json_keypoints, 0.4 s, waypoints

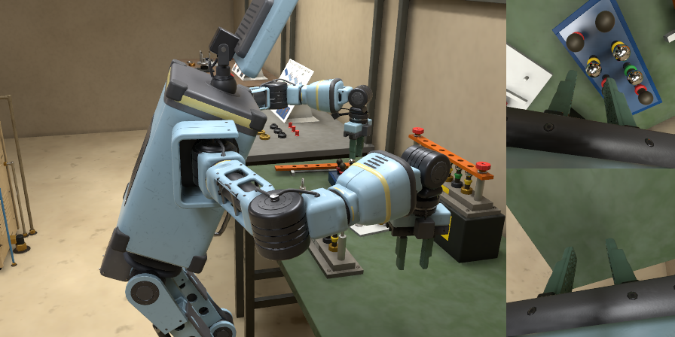R 436 -486 181, 0 1 -100, 100 -6 0, 38. L 581 314 130, 0 0 -100, 75 66 0, 35. Base. Camera -1 -1346 731, 12 93 -36, 99 -13 0
{"right": {"points": [435.4, -487.1, 300.7, 406.5, -484.7, 180.7, 464.6, -488.0, 180.7]}, "left": {"points": [581.3, 313.7, 249.6, 601.3, 332.0, 129.5, 560.2, 295.7, 129.7]}, "base": [0.0, 0.0, 0.000]}

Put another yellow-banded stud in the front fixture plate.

{"right": {"points": [435.3, -487.5, 300.6, 406.4, -484.9, 180.6, 464.5, -488.2, 180.7]}, "left": {"points": [583.8, 317.8, 209.2, 604.0, 336.5, 89.3, 562.9, 300.3, 89.2]}}
